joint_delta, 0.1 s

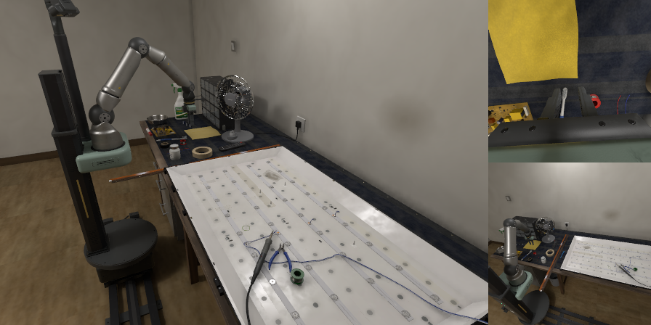R joints -13 32 7 104 -5 44 21, 525 162 105, 0 0 -100, 4 -100 0, 30. Torso joints 460. Base. Camera 100 -1556 677, 38 82 -44, 91 -42 0

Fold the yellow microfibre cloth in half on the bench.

R509514503502505484490500
